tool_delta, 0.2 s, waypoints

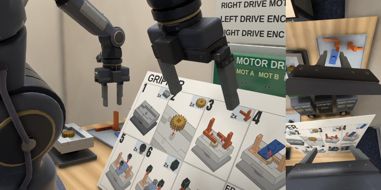R 94 108 495, 33 91 26, 61 0 -79, 110. L -102 268 1063, 0 100 0, 87 0 49, 41. Base. Camera 379, 0 22 98, 100 -1 0

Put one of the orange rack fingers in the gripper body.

R500500500500499500500 L507514512500500497501 B500500500
